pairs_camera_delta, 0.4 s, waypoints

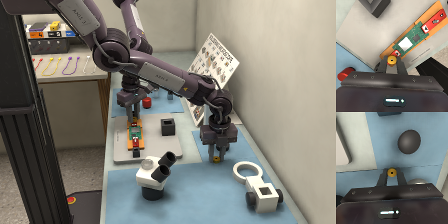R 161 153 1026, 0 87 49, 99 -7 11, 24. L -133 22 1197, 2 87 49, -66 38 -65, 24. Base. Camera 655, -1 -87 -49

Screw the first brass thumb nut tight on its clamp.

R: position x=+0 y=+0 z=+0 rotation rx=+0.0 ry=+0.1 rz=-0.1 grip=-12 | L: position x=+0 y=+0 z=-1 rotation rx=+0.2 ry=+3.9 rz=+2.1 grip=-24 | base forward=+0 left=+0 turn_left=+0.0
